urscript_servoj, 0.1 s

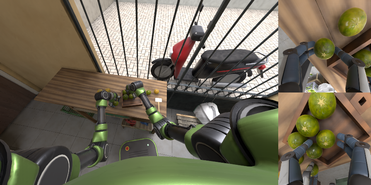R joints -21 14 89 17 -64 154, 576 0 56, 3 3 -100, -71 -70 -4, 65, tips 0 -41 145, 12 40 147, -12 40 146. L joints -2 2 102 29 -76 131, 519 154 40, 0 0 -100, 64 -77 0, 46, tips 0 31 145, 12 -32 147, -12 -31 147. Torso joints 633. Base. Camera 103 -9 845, 53 -8 -84, -15 -99 0
servoj([-0.3625, 0.2360, 1.5570, 0.3035, -1.1161, 2.6898]) # right
rq_move(124) # right
set_thumb([0.000, -0.041, 0.145]) # right
set_index([0.012, 0.040, 0.147]) # right
set_middle([-0.012, 0.040, 0.146]) # right
servoj([-0.0342, 0.0326, 1.7732, 0.5148, -1.3295, 2.2940]) # left
rq_move(162) # left
set_thumb([0.000, 0.031, 0.145]) # left
set_index([0.012, -0.032, 0.147]) # left
set_middle([-0.012, -0.031, 0.147]) # left
set_torso([0.633])
set_base([0.000, 0.000, 0.0000])

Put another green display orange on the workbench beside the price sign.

servoj([-0.3643, 0.2290, 1.5271, 0.3070, -1.0797, 2.6789]) # right
rq_move(123) # right
set_thumb([0.000, -0.042, 0.145]) # right
set_index([0.012, 0.041, 0.147]) # right
set_middle([-0.012, 0.041, 0.146]) # right
servoj([-0.0326, 0.0267, 1.7478, 0.5195, -1.3022, 2.2758]) # left
rq_move(192) # left
set_thumb([0.000, 0.024, 0.144]) # left
set_index([0.012, -0.024, 0.145]) # left
set_middle([-0.012, -0.025, 0.146]) # left
set_base([0.000, 0.000, -0.0001])
